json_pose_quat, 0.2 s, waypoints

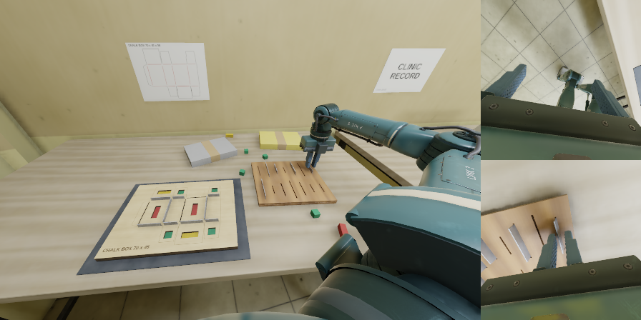R 377 -585 40, -1 0 -100, -51 -86 1, 15. L 360 369 127, 0 0 -100, 30 -95 0, 110. Base. Head -34 35. Camera 102 -50 423, 68 -46 -57, -56 -83 0
{"right": {"position": [0.377, -0.585, 0.040], "rotation": [0.003, 0.964, -0.266, -0.002], "gripper": 0.015}, "left": {"position": [0.360, 0.369, 0.127], "rotation": [0.001, -0.989, -0.150, -0.002], "gripper": 0.110}, "base": [0.000, 0.000, 0.000], "head": [-0.598, 0.603]}

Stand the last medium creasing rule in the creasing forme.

{"right": {"position": [0.377, -0.584, 0.035], "rotation": [-0.001, 0.964, -0.266, -0.001], "gripper": 0.000}}
